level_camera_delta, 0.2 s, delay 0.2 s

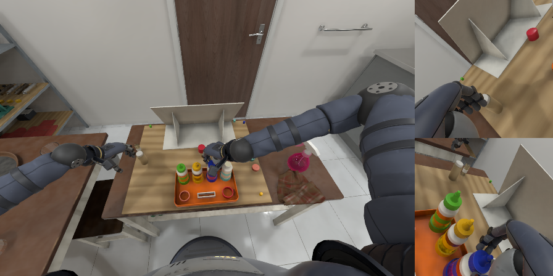R 19 557 320, 0 100 0, -68 0 73, 33, tips 15 21 124, 25 68 126, 6 69 125, -10 43 56, -22 42 50. L -339 551 324, 0 100 -1, -30 -1 -95, 60, tips 15 -9 124, 21 -84 125, 4 -85 125, -12 -85 121, -28 -87 109. Base. Camera 702, 0 77 64, 100 0 0

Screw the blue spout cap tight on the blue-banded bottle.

R500500500500500500522t500491500i499513500m500511500r500496507l500498506 L500500500500500500501t500500500i500500500m500500500r500500500l500500500 B500500500
